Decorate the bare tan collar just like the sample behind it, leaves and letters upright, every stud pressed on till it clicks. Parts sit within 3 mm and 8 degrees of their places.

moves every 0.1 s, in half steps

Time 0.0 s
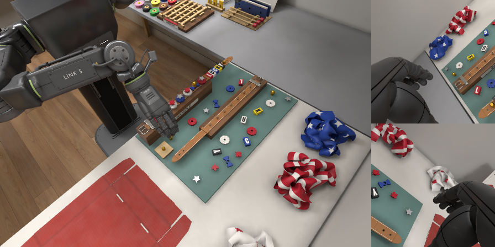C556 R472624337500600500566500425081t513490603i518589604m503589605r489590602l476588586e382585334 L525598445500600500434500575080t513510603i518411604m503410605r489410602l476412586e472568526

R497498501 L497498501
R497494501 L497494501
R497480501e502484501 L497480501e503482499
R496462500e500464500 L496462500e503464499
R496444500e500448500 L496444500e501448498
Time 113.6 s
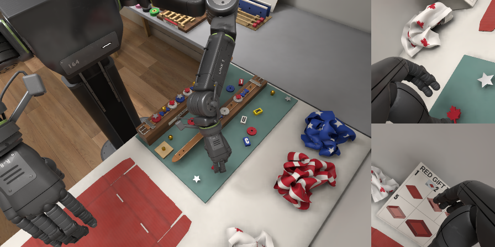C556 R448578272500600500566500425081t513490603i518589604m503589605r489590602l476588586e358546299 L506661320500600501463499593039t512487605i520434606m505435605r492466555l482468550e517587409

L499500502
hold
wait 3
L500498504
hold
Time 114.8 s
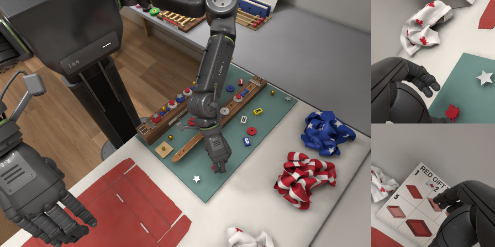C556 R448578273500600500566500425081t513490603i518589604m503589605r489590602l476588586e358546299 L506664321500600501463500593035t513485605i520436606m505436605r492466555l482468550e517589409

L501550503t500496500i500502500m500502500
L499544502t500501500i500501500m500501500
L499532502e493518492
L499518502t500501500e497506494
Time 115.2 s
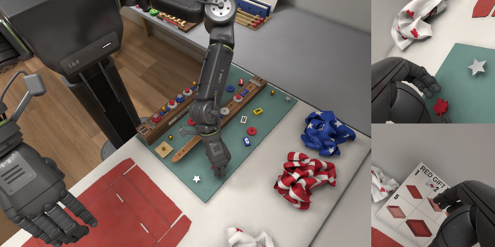C556 R448579272500600500566500425081t513490603i518589604m503589605r489590602l476588586e358546299 L506672321500600501464500593033t513484605i520438606m505438605r492466555l482468550e515594408

Li500499500
hold
hold
hold
Lt500495500i500506500m500505500
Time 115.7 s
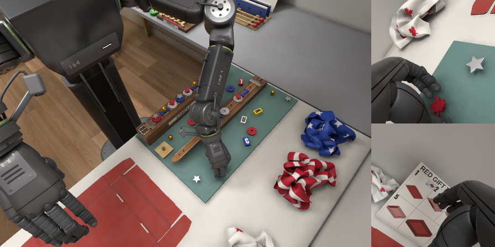C556 R448578273500600500566500425081t513490603i518589604m503589605r489590602l476588586e358547299 L506673321500600500464500593034t512484605i520437606m505438605r492466555l482468550e515594408

hold
Lt500495500i500506500m500505500
Lt500495500i500506500m500505500
Lt500495500i500506500m500505500
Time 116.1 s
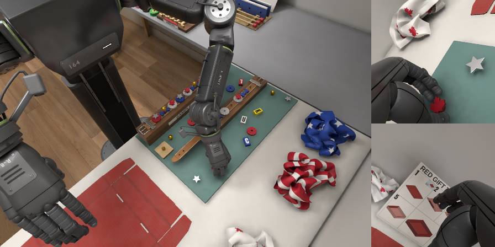C556 R448579273500600500566500425081t513490603i518589604m503589605r489590602l476588586e358547299 L506673321500600500464500593022t513478605i520444606m505443605r492466555l482468550e515594408

Li500506500m500505500
Lt500496500i500507500m500505500
Lt500500499i500507500m501500500
Lt500496499i499503499m500501499
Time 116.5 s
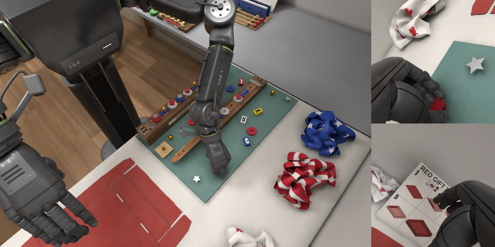C556 R448578273500600500566500425081t513490603i518589604m503589605r489590602l476588586e358547299 L506673321500600500464500593015t512477605i521450607m505448606r492466555l482468550e515594408

Lt501491497i499503498m500503498r500500498l500499498
Lt501491498m500503499l501500498
Lt501494499i499502499m500502500r500500497
Li499503499l500500498
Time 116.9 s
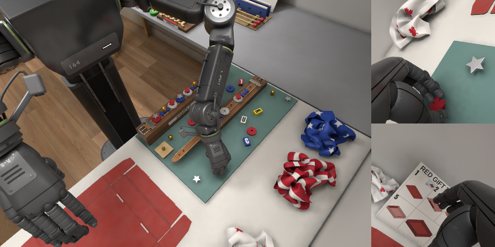C556 R448579273500600500566500425081t513490603i518589604m503589605r489590602l476588586e358547299 L506673321500600500464500593014t512475604i521449606m505447605r492466553l483467548e515594408

Lm500502499r500500498
L498496504i499504499
L500478504t501494499r500499499l500499499
L500454509500496500500r499499499l500499499
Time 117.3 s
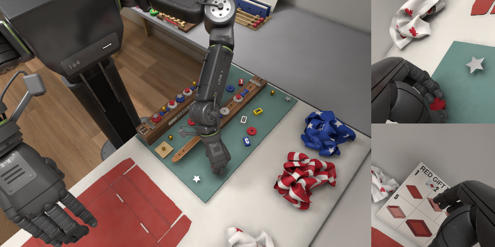C556 R448579272500600500566500425081t513490603i518589604m503589605r489590602l476588586e358547299 L506672321500600500464500593014t512476605i520449606m505448605r492466551l482467547e516594408

L507428526500488500500
L512416549500480500500r500499499
L520426574500470500500t502493498m500503499l500500499e528458567
L526444593500462500500i499505498r500499499e525472577
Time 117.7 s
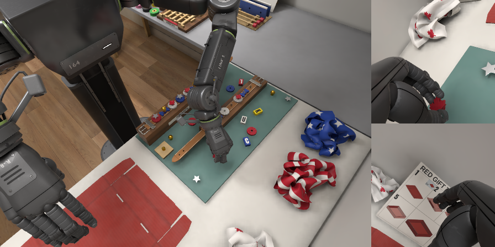C556 R448579272500600500566500425081t513490603i518589604m503589605r489590602l476588586e358547299 L508660327500600500455500589014t512475605i520449606m505448605r492465550l482466546e519587416

L527466603500456500500r500500499e521482579
L528482605500454500500t501493498e517492579
L527494607502454501500r500500499
L530498606502456501500
